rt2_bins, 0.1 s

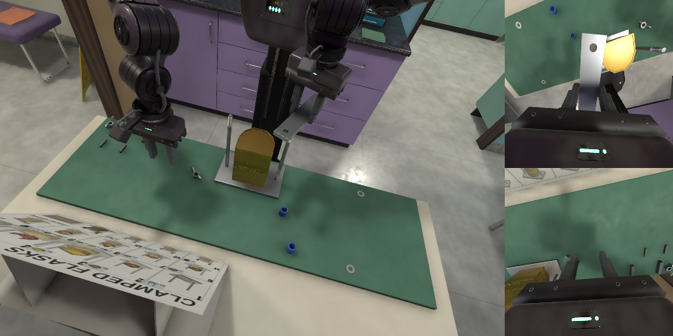R 514 -198 982, 0 0 -100, -9 -100 0, 40. L 393 89 1110, 0 0 -100, -38 -92 0, 36. Base. Camera 873 47 1466, -63 -6 -77, -24 96 12

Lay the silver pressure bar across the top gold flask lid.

0 128 128 128 128 128 128 162 129 121 129 128 128 103 206 128 128 128
